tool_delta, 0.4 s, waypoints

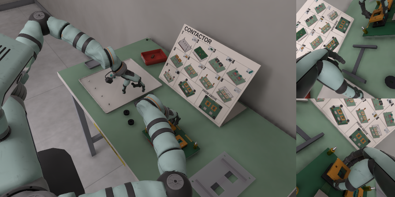R 79 729 580, 0 100 0, 83 0 56, 38, tips 12 14 105, 18 64 105, 3 65 105. L -64 696 751, 0 100 0, -99 0 -12, 49, tips 13 4 104, 12 -80 104, 5 -36 63. Base. Camera 1647, 0 70 71, 100 0 0

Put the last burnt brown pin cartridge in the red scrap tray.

R476502480500500489485t502528493i499481495m500489497 L528481501500499491475t501480487i501514488m500500500 B500500500
